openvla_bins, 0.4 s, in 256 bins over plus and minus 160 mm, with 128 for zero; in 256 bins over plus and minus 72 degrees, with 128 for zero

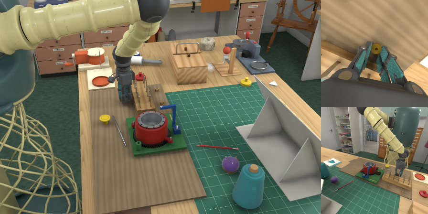R -171 -49 1573, -1 81 59, -43 -53 73, 26. Base. Camera 919, 0 -81 -58

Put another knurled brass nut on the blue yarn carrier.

128 88 98 128 128 128 39 128 128 128
